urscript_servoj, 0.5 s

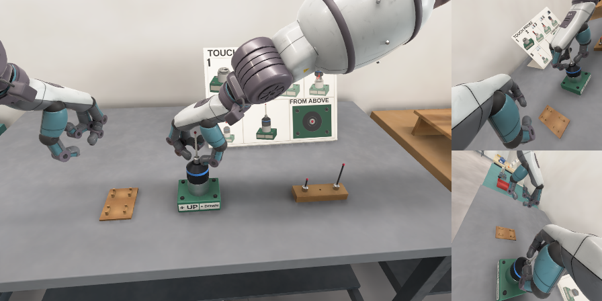R joints 130 25 -125 101 -118 32 -119, 757 55 969, 4 2 -100, 81 59 4, 9, tips 24 37 133, 26 79 136, 9 54 93. L joints 91 49 -61 83 86 -64 -19, 839 269 1014, 0 0 -100, -68 73 0, 13, tips 24 -35 133, 26 -82 136, 9 -55 93. Torso joints 480. Camera 298 224 1343, 72 -38 -58, -46 -89 1
servoj([2.2641, 0.4328, -2.1760, 1.7631, -2.0624, 0.5666, -2.0789]) # right
rq_move(235) # right
set_thumb([0.024, 0.037, 0.133]) # right
set_index([0.026, 0.079, 0.136]) # right
set_middle([0.009, 0.054, 0.093]) # right
servoj([1.5840, 0.8565, -1.0702, 1.4559, 1.5015, -1.1227, -0.3400]) # left
rq_move(227) # left
set_thumb([0.024, -0.035, 0.133]) # left
set_index([0.026, -0.082, 0.136]) # left
set_middle([0.009, -0.055, 0.093]) # left
set_torso([0.480])

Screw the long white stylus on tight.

servoj([2.2632, 0.4347, -2.1757, 1.7637, -2.0629, 0.5640, -2.0790]) # right
rq_move(250) # right
set_thumb([0.024, 0.041, 0.133]) # right
set_index([0.027, 0.073, 0.136]) # right
set_thumb([0.024, -0.034, 0.134]) # left
set_middle([0.008, -0.055, 0.093]) # left
